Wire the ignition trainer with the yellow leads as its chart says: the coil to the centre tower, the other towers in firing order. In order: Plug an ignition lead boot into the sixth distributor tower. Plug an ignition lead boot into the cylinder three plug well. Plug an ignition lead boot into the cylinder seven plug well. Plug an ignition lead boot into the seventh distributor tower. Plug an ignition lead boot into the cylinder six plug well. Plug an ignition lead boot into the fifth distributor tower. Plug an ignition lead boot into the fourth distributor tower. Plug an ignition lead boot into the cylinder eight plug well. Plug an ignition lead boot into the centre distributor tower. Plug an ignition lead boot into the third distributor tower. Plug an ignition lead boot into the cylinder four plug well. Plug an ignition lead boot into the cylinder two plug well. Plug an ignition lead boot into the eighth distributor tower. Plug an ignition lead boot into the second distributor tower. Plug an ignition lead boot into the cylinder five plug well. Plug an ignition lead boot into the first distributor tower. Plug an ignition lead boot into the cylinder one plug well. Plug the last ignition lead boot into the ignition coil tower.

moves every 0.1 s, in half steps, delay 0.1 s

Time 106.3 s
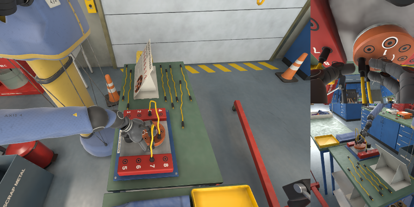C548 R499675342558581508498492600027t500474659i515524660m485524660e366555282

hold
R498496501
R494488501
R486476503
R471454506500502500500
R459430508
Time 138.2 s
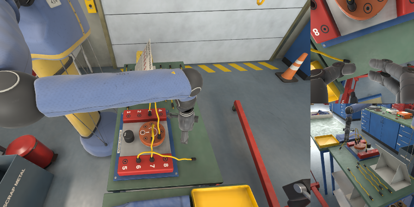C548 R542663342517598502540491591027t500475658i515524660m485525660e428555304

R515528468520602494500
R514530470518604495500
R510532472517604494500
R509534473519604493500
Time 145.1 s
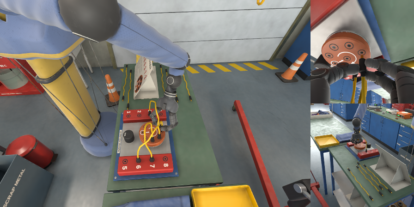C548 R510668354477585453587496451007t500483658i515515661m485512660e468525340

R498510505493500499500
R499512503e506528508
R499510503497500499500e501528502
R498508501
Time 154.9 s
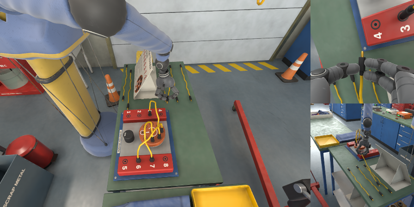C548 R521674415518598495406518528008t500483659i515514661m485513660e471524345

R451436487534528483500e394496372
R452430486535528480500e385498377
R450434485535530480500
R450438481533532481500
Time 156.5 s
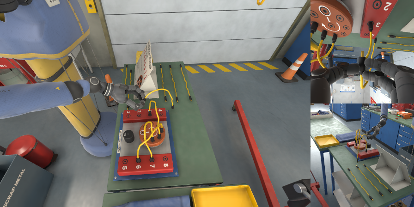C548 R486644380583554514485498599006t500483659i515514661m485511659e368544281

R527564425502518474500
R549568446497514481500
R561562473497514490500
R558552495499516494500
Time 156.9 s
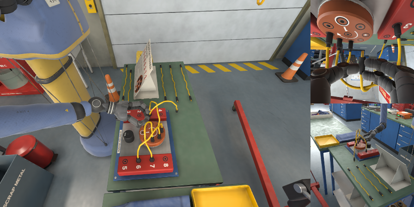C548 R494658365591541504497498600006t500483660i515514661m485510659e372555283

R547540505498516496500e569546525
R535526507499512498500e553530520
R520514503500508500500
R508506503t500518488i500484492m500491495
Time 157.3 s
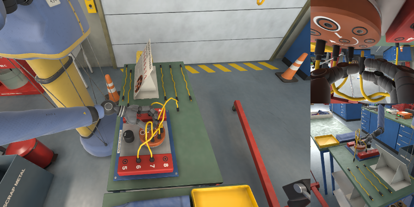C548 R504666364592540496506498600006t500483661i515513660m485510658e386564288

Rt500515490i500487494m500493497
hold
Rt500515489i500487493
hold
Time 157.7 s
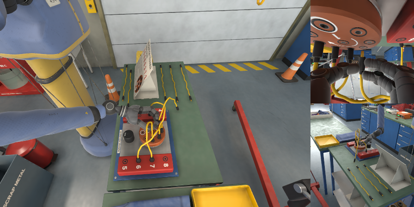C548 R505667364592540495507498600006t500483661i515513661m485510659e388566289

hold
hold
hold
hold
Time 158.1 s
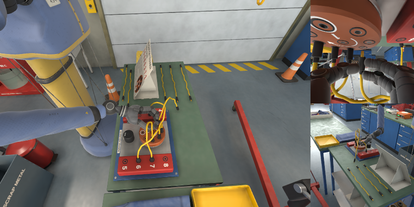C548 R505667364592540494507498600006t500483661i515513661m485511659e388566289

R497502504501500488500
R497506504502500477500
R496512505500500473500t500516488i500486492
R495512503501500475500t500518487i500484491m500491495
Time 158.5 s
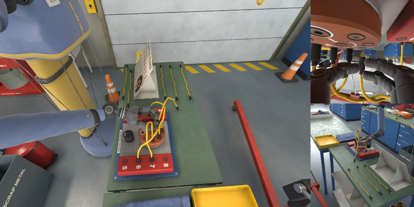C548 R505668365595530495506496600006t500483661i515513661m485511659e389571291

R495512503t500519486i500483491m500489494e492544515
R496510502t500520485i500482490e481530507
R497508504t500519486i500483491m500490494
R497506504t500516488i500487493m500492496
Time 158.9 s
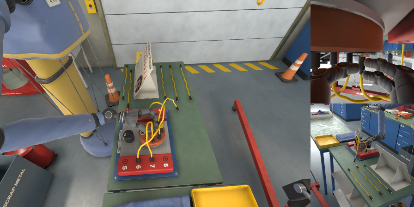C548 R505670364597522495506496600006t500483661i515513661m485511659e388580294

Rt500518487i500485492m500491495
Rt500520485i500484491m500489494
Ri500483490m500488493
hold
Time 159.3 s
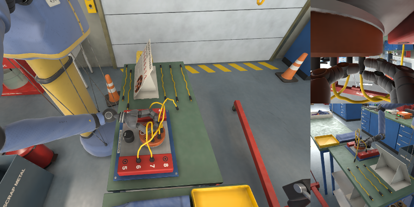C548 R505671364597522495506496600006t500483661i515513661m485511660e388581294

R497500504499500498500
R497502504496500497500
R496504506494500496500
R496512506
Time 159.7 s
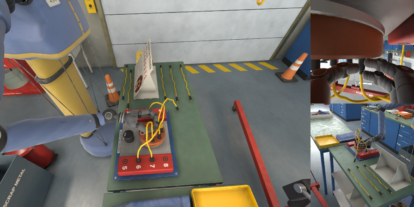C548 R505671365598520495506497600006t500483661i515513661m485511659e388582294

R497518504
R497522504
R499522503
R497518504498500501500
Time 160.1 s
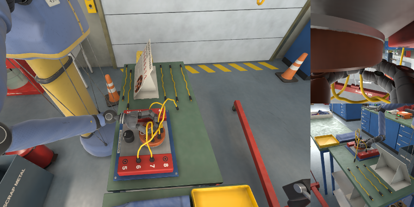C548 R504673365598519494506498600006t500483661i515513661m485511659e389584296

R497516504
R497506504
R497498504
R497496504
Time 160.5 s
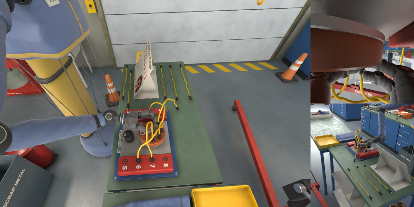C548 R504673365598519494506499600006t500483661i515513661m485511659e389585296

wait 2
Rt500511493i500491495m500493496
Rt500500499i500499500m500499500
Rt500498500i500501500m500502500
Rt500497500i500503500m500503500
Rt500496500i500505500m500505500
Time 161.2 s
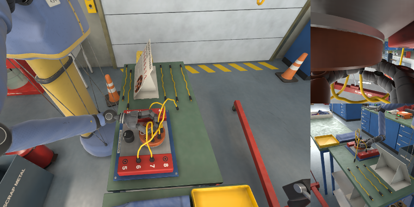C548 R504673365598519494506499600007t500482661i515512661m485511659e388584296

Rt500493499i500509500m500509500
Rt500493499i500510500m500511501
hold
Rt500498499i500504499
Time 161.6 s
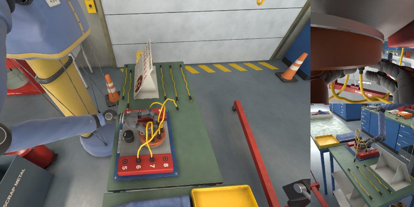C548 R504673365598519494506499600021t500476660i515520661m485519660e388584296

Rt500500499m500502500
hold
hold
R495492503
R488488504e497490495
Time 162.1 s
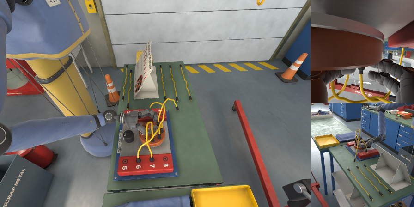C548 R504673365598519494506499600027t500474659i515524660m485524660e388584296

R472472503e486480487
R454450506498498501500e466468477
R449432515490490507500e449438463
R461412529479478515500e442404453
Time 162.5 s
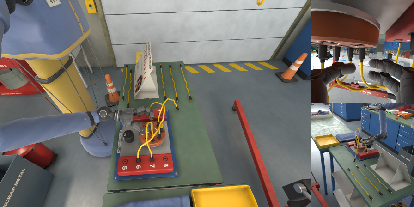C548 R497665366598521495505501600027t500474659i515524660m485524660e384580293

R481414541471466517500e442388453
R498434548469460518500
R510452551467458519500
R515460551466456517500
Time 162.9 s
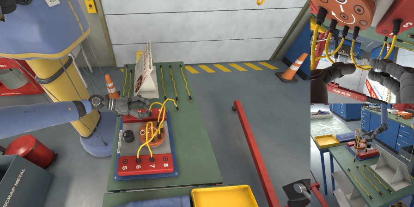C548 R494650375593534512480522596027t500474659i515524660m485524660e374560284

R518464556464450517500
R521472559462446517500
R526476563462442517500e534436496
R537482567461434516500e570436505
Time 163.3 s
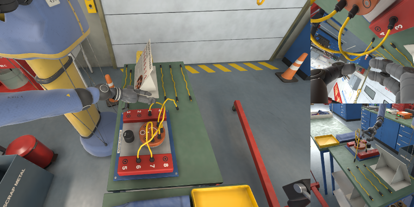C548 R498644388580550532445542572027t500474659i515524660m485524660e373547282

R548486572461428516500e607440519
R558490569461428516500e626450530
R565492565461426516500e636484545
R568494557462428517500e635508552
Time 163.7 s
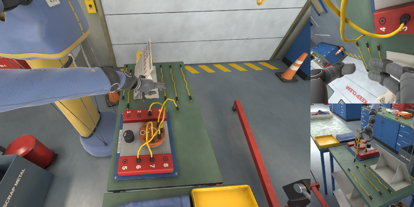C548 R508642403553569550416550520027t500474659i515524660m485524660e394535285

R566498545465436516500e633520562
R563502540468440512500e631524572
R563508535469442509500e632530583
R563516526470444507500e626514588
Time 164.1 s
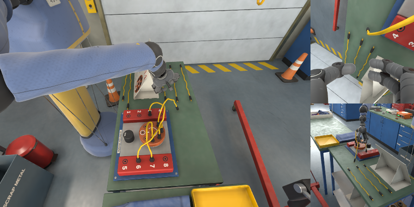C548 R522643412521585549415540466027t500474659i515524660m485524660e423539299

R563520522471444506500e630488600
R559526515473444505500
R556538507475440504500
R554546504477438503500
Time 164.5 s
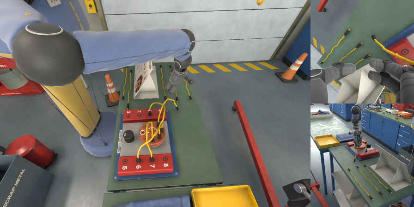C548 R535650415499593536438528427027t500474659i515524660m485524660e449538319

R549556499479436502500
R539566493482434505500
R529574492485432506500
R518580491489434505500
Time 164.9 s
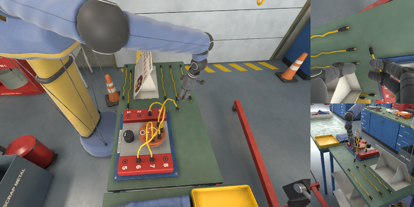C548 R544664413481596519481516403027t500474659i515524660m485524660e470535345

R503586489492438506500
R493576490494452505500
R487558496495472503500
R486536498498488501500
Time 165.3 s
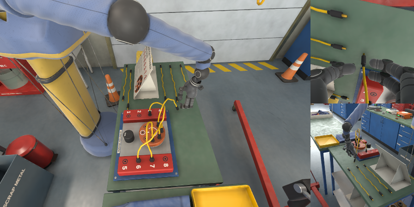C548 R544682410471596506521512403027t500474659i515524660m485524660e482540367

R488520502
hold
R496500502497500499500
hold
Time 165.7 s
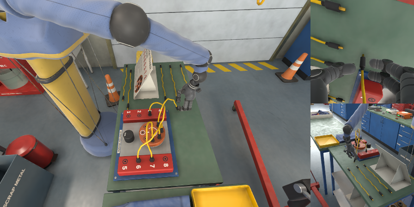C548 R543686410471596505524512404027t500474659i515524660m485524660e482543370

hold
R495506503501502497500
R488516502501504497500
R481526498501506497500
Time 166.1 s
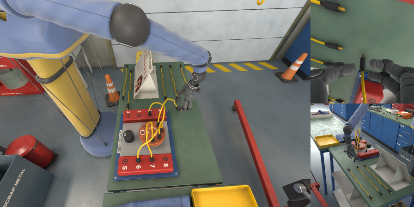C548 R542688410472596504523511403027t500474659i515524660m485524660e482544369

R480530501503506496500
R483528502503506496500
R485518501503504496500
R492508502
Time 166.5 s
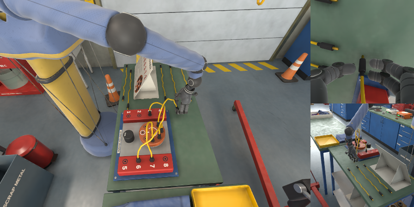C548 R539694410474596507519512403027t500474659i515524660m485524660e479548364

hold
hold
R496496502
Rt500505500i500496500m500496500
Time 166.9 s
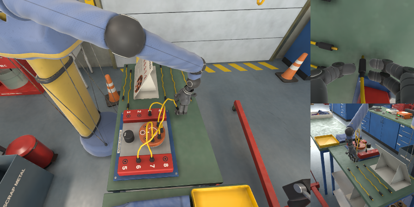C548 R538695410475596508519513403027t500474659i515524660m485524660e479549363

Rt500506500i500495500m500495500
Rm500495500
Rt500503500i500495500m500495500
Rt500502500i500495500m500495500
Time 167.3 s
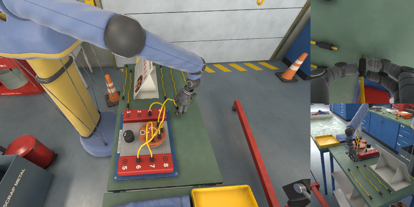C548 R538695410475596508519513403018t500480659i515520660m485519660e478549362

Rt500503500i500495500m500495500
Rt500503500i500495500m500495500
Rt500504500i500495500m500495500
Rt500499500i500501500m500495500
